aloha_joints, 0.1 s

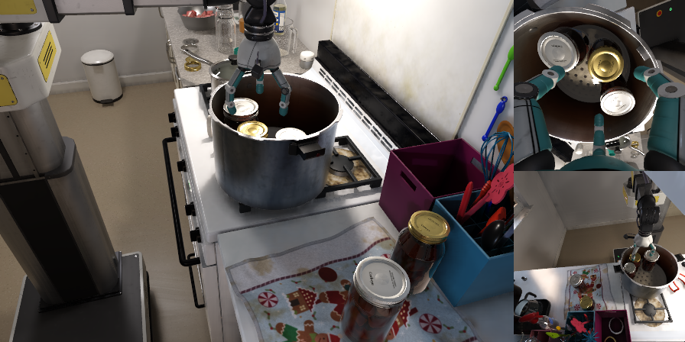R joints -81 108 106 0 -89 -141, 150 649 1195, 1 1 -100, -74 -67 -1, 111, tips 0 -63 147, 54 32 147, -55 31 147. Torso joints 961. Camera 871 439 1627, -73 21 -65, 27 96 1
[-1.419, 0.108, 0.106, -0.006, -1.562, -2.456, 0.78, 0.000, -0.063, 0.147, 0.054, 0.032, 0.147, -0.055, 0.031, 0.147, 0.961]

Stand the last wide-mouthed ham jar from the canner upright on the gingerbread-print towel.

[-1.491, 0.099, 0.097, 0.005, -1.562, -2.493, 0.78, 0.000, -0.064, 0.147, 0.055, 0.032, 0.147, -0.055, 0.031, 0.147, 0.961]
